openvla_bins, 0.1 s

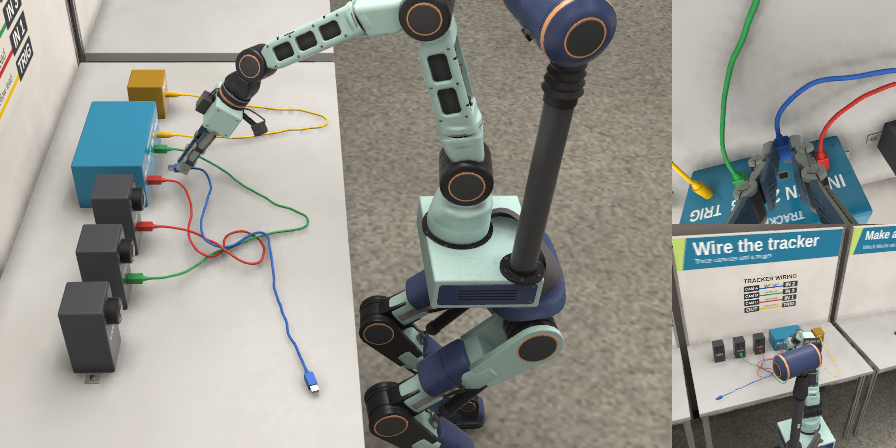R -313 -132 1787, -58 64 51, 4 65 -76, 15. Base. Camera 1988, 2 -76 -65

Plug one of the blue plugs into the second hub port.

123 126 129 128 128 128 0 128 128 128
